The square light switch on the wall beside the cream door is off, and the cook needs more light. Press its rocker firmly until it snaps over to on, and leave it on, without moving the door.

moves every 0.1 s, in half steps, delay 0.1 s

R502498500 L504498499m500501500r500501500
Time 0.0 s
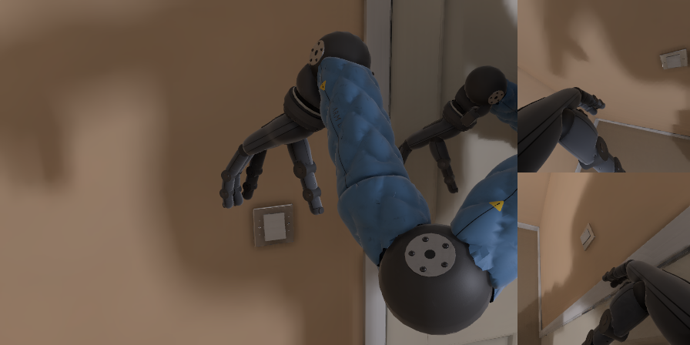C517 R582593528500600500415500553096t517487622i529606624m506607625r482607621e664576554 L509568445500600500585500447096t517513622i529394623m506393625r482393621e542558365

Lm500513501r501508502
Lr501513503
Lm500512501r501513502
Lm500513500r501513501
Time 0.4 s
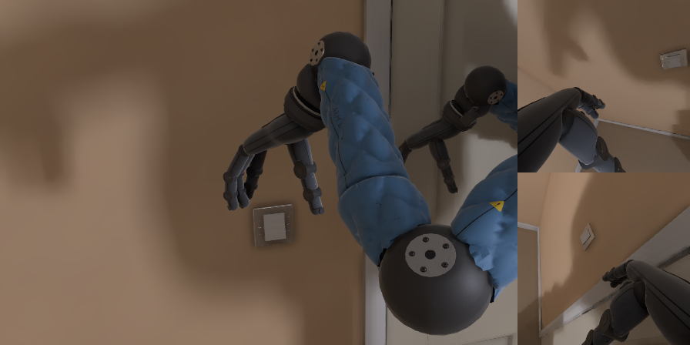C517 R582593529500600500415500553096t517487622i529606624m506607625r482607621e664576554 L509568445500600500585500447096t517513622i529394623m506405626r483403623e542558365

Lm500513499r501513501
Lm500513499r501513500
L502496500m500512498r501513499
Lm500512497r501513499
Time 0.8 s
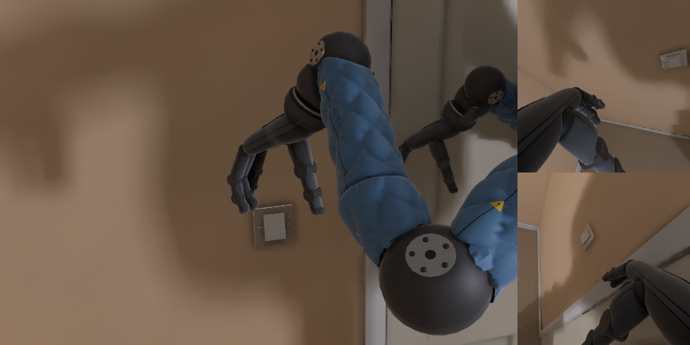C517 R582593529500600500415500553096t517487622i529606624m506607625r482607621e664576554 L509568445500600500585500447090t517513622i529394623m506419625r484417624e542558365

Lm500512497r501512498
Lm500511496r501512497
Lm500511495r501512497
Lm500511495r501512496
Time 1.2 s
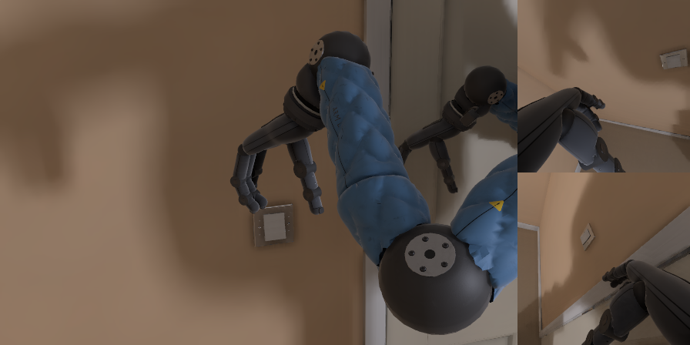C517 R582593529500600500415500553096t517487622i529606624m506607625r482607621e664576554 L509568445500600500585500447081t517513622i529394623m506436620r486436621e542558365

Lm500510494r501511495
Lm500510494r501511495
Lm500509493r501510494
L506496499m500509493r501510494
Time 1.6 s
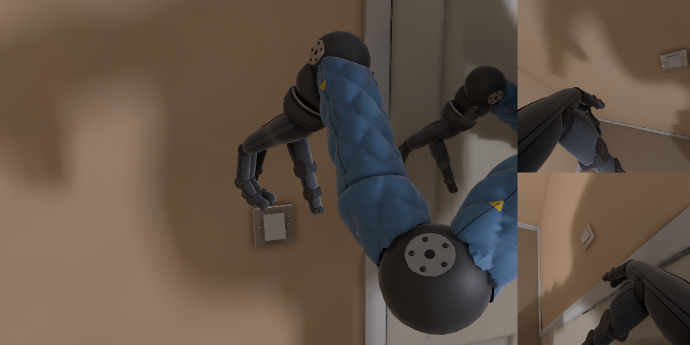C517 R582593529500600500415500553096t517487622i529606624m506607625r482607621e664576554 L509568445500600500585500447075t517513622i529394623m506449613r487450615e542558365

Lm500508493r501510493
Lm500508492r501509493
Lm500507492r501509492
Lm500507492r501508492
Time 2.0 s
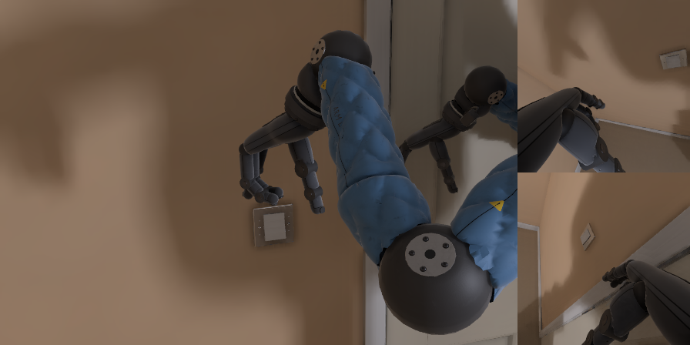C517 R582593529500600500415500553096t517487622i529606624m506607625r482607621e664576554 L510567445500600500585500447069t517513622i529394623m506460603r488463606e542558365

L504500501m500506491r501508492
L506508509503502503500m500506491r500507491
L509522520508506506500m500505491r500506491
L514546540513510513500m500504491r500505491
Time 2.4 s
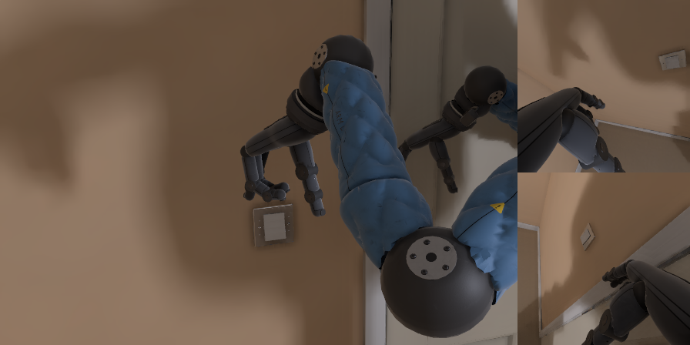C517 R582593529500600500415500553096t517487622i529606624m506607625r482607621e664576554 L510569446499600501584502446065t517513622i529394623m506468592r489473595e543559365

L515564556517512519500m500503492r500503493
L515572562519514520500m500501494r500502494
L513572563521514520500m500500495r500501495
L513574565521514520500m500499496r500500496
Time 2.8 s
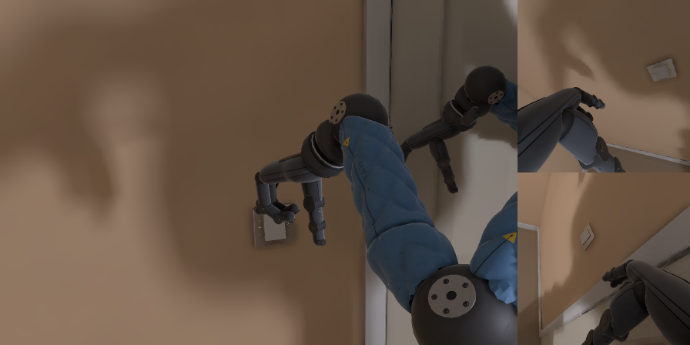C517 R582593529500600500415500553096t517487622i529606624m506607625r482607621e664576554 L512584459487598515577520440064t517513622i529394623m506471582r489477586e550568365

L512574569522516522500m500499496r500499496
L513576571522516522500m500499497r500499497
L515576572521514520500m500498497r500499497
L515572572521514520500m500498497r500499496
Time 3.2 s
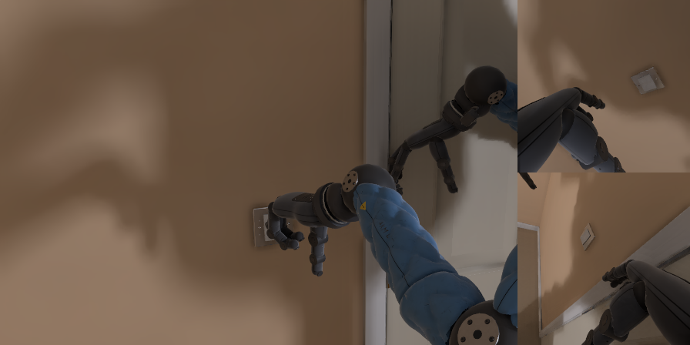C517 R582593529500600500415500553096t517487622i529606624m506607625r482607621e664576554 L514601475476591532566540436065t517513622i529394623m506470577r489476581e560579368

L513568571520516522500m500498497
L510568570520516522500m500498497r500499496
L507568572521514520500m500498497r500499497
L502564578521514520500m500498497r500499497
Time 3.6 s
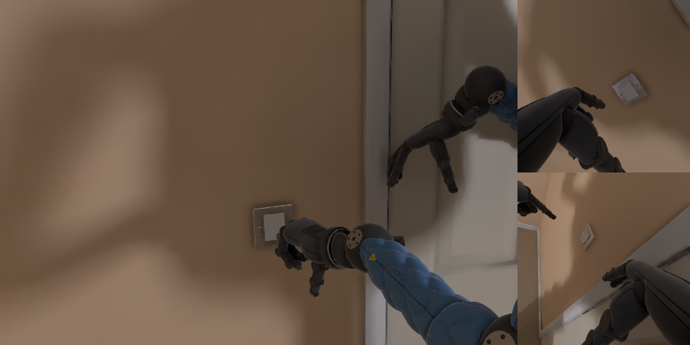C517 R582593529500600500415500553096t517487622i529606624m506607625r482607621e664576554 L516614490468582547552557436066t517513622i529394623m506467573r488475577e570589378

L496558579519514520500m500498497r500499497
L495546573517512519500m500498497r500499497
L494530563513510513500m500498497r500498497
L494514545510506508500m500498497r500498497
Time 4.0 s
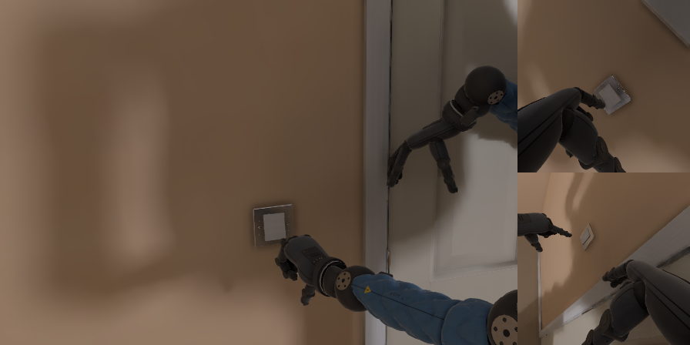C517 R582593529500600500415500553096t517487622i529606624m506607625r482607621e664576554 L516628510463568563535573442067t517513622i529394623m506464569r488473572e581594399

L495504524507504504500m500498498r500498497
L498500509m500497498r500498497
Lm500497498r500498497
Lr500498497
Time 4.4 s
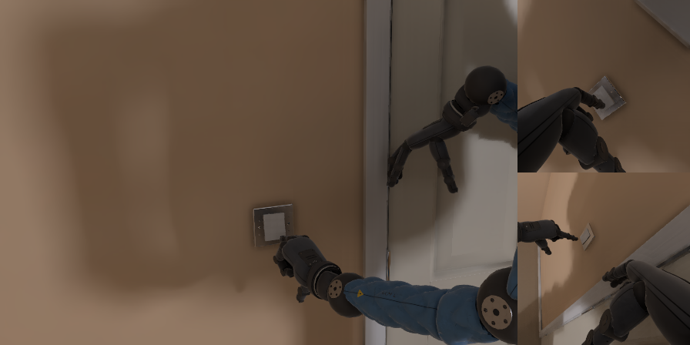C517 R582593529500600500415500553096t517487622i529606624m506607625r482607621e664576554 L515629515463564567532577444069t517513622i529394623m506462566r488471568e581593410

Lr500498497
Lr500498497
Lr500498497
L499498496r500498498
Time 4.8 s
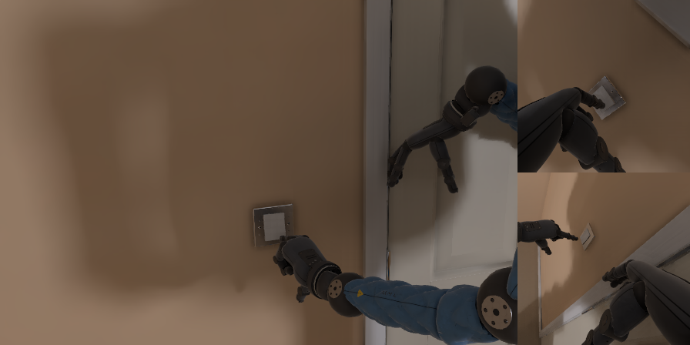C517 R582593529500600500415500553096t517487622i529606624m506607625r482607621e664576554 L515629515463564567532576444070t517513622i529394623m506460565r488468564e581593410

L499496494r500497498
Lr500497498
L501498498r500497498
Lr500498498
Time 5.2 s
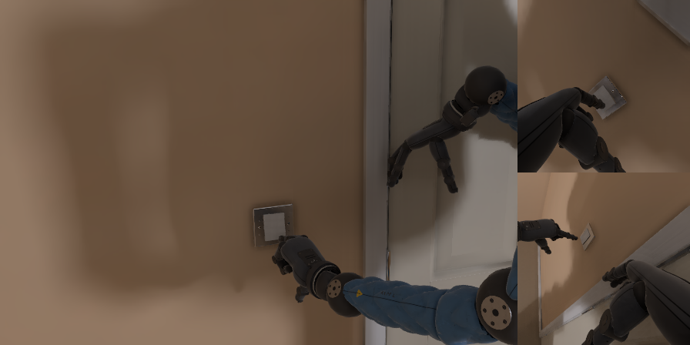C517 R582593529500600500415500553096t517487622i529606624m506607625r482607621e664576554 L514629515463564567532576444070t517513622i529394623m506460565r487464561e581593410

hold
L500498500
L497498503
L493500506
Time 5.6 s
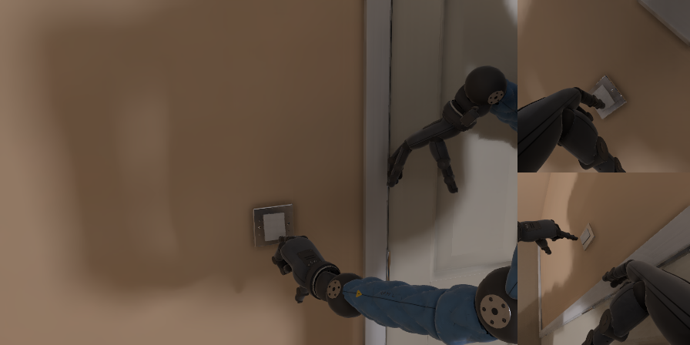C517 R582593529500600500415500553096t517487622i529606624m506607625r482607621e664576554 L514629515463564567532576444070t517513622i529394623m506460565r487463560e581592410

L493502506
L495500505
L496498507
L496498507
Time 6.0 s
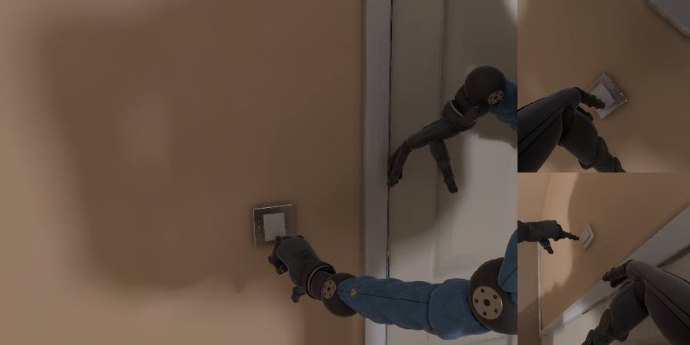C517 R582593529500600500415500553096t517487622i529606624m506607625r482607621e664576554 L512630517463564567532576444070t517513622i529394623m506460565r487463560e579591413

L497498507
L498498509
L498496509
L499498506
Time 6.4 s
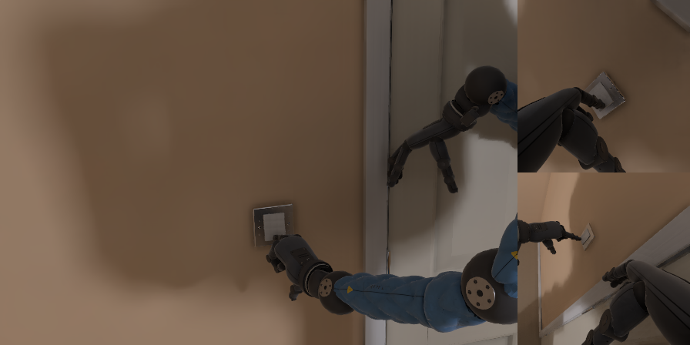C517 R582593529500600500415500553096t517487622i529606624m506607625r482607621e664576554 L511630520463564567532577444070t517513622i529394623m506460565r487463560e578589417

L500496508e488490511
L498494511e486490511
L501496498e499498502
hold
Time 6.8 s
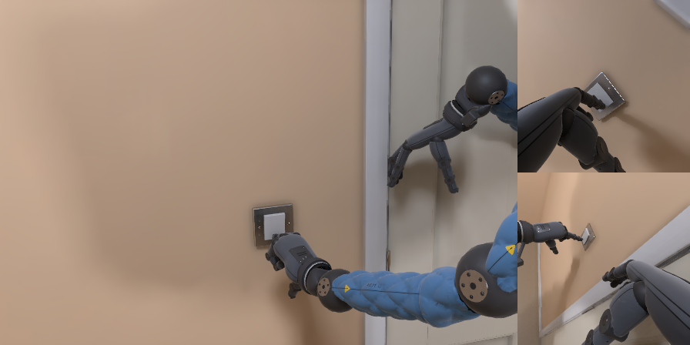C517 R582593528500600500415500553096t517487622i529606624m506607625r482607621e664576554 L511630521463564567532577444069t517513622i529395624m506460565r487463560e577588418

hold
L501498498
hold
hold
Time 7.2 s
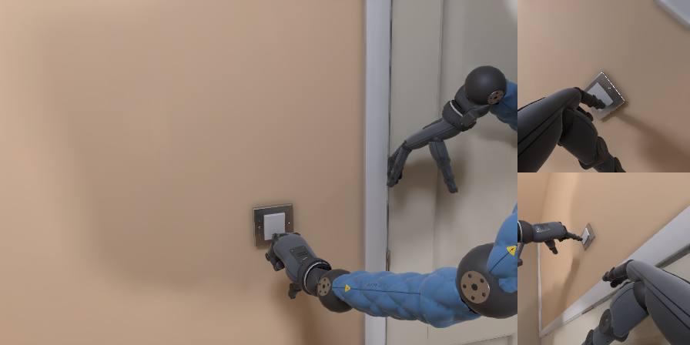C517 R582593529500600500415500553096t517487622i529606624m506607625r482607621e664576554 L511630521463564567532577444070t517513622i529394624m506460565r487463559e577588418

Lt500498500i500501500m500501503r500501503
L504496489t500497501i500504501m500488541r500494538
L507496476t501500500i500500501m500439560r497456562
L512494456t500501500i500498500r495433552
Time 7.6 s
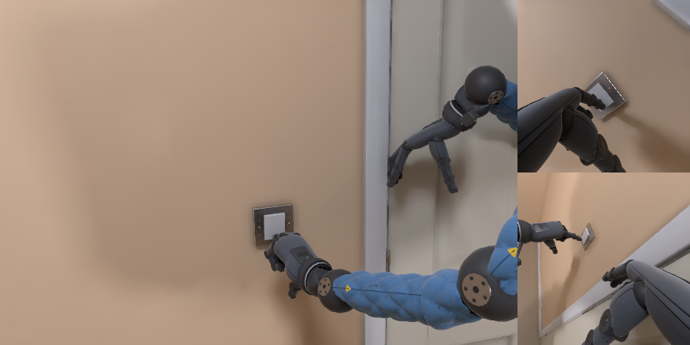C517 R582593529500600500415500553096t517487622i529606624m506607625r482607621e664576554 L511630520463564567532577444066t517512622i529396624m506462576r488466570e577589417

L520490438
L529488423m500480500
L536484417i500499500m500491499r499487498
L538480419
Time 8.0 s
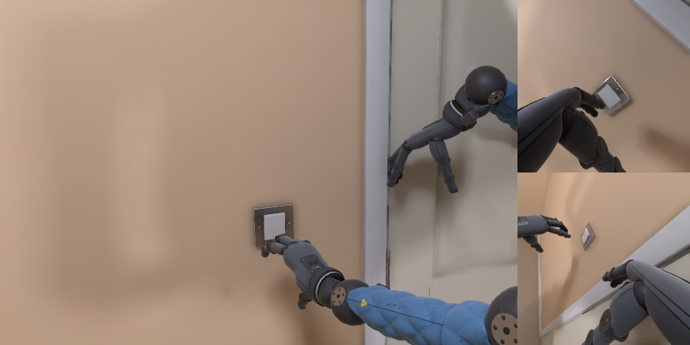C517 R582593529500600500415500553096t517487622i529606624m506607625r482607621e664576554 L515628508463565566532576444096t517512622i529395624m506398625r483400623e581594401

L536478426
L526482446
L515488470
L507494488
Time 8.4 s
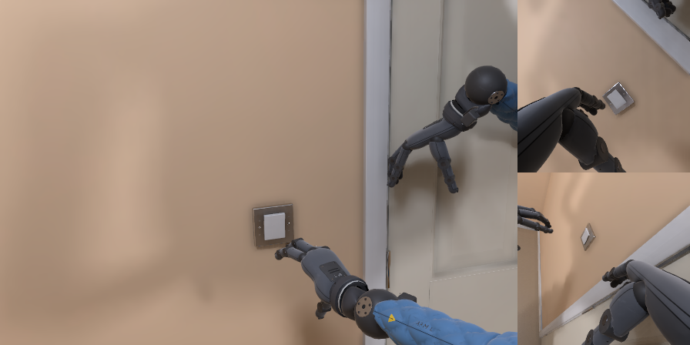C517 R582592528500600500415500553096t517487622i529606624m506607625r482607621e664576554 L522624491463565567532576444096t517513622i529395624m506393625r482393621e586596383

hold
hold
hold
hold
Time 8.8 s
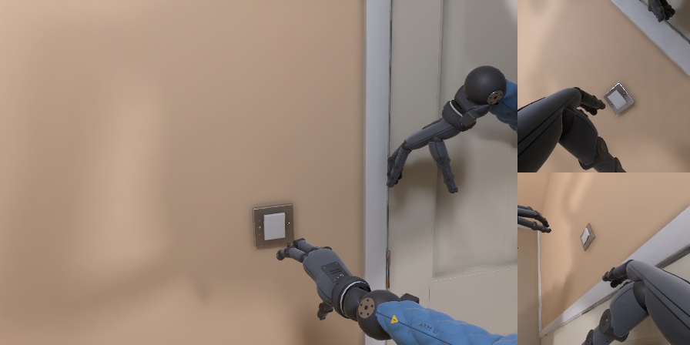C517 R582593529500600500415500553096t517487622i529606624m506607625r482607621e664576554 L523624491463565567532576444096t517513622i529395624m506393625r482393621e587596381

hold
hold
hold
hold
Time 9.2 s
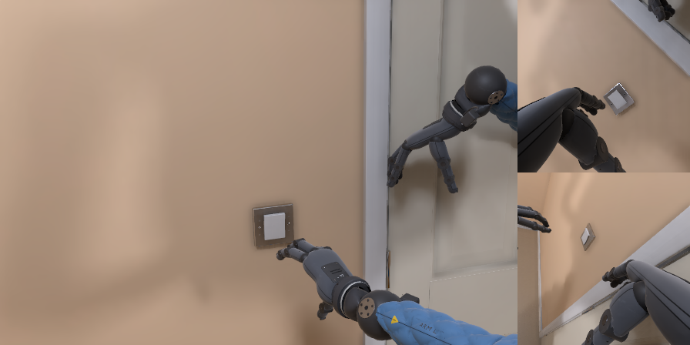C517 R582593529500600500415500553096t517487622i529606624m506607625r482607621e664576554 L523624491463564567532576444096t517513622i529395624m506393625r482393621e587596381

hold
hold
hold
hold
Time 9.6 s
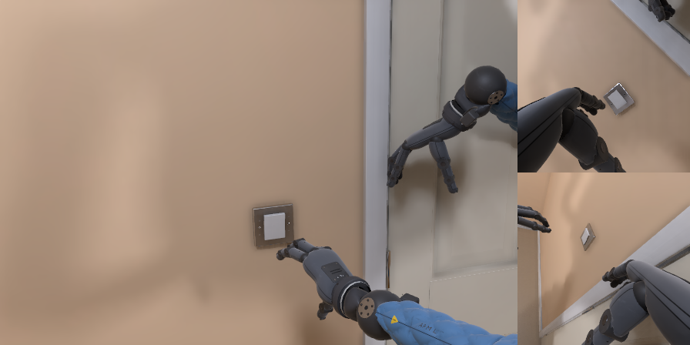C517 R582593529500600500415500553096t517487622i529606624m506607625r482607621e664576554 L523624491463564567532576444096t517513622i529395624m506393625r482393621e587596381

hold
hold
hold
hold
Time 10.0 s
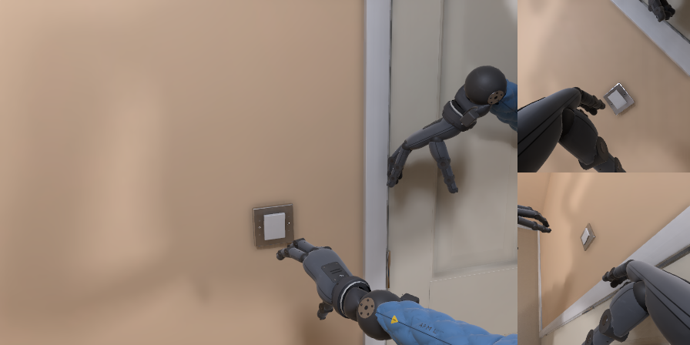C517 R582593529500600500415500553096t517487622i529606624m506607625r482607621e664576554 L523624491463564567532576444096t517513622i529395624m506393625r482393621e587596381

done
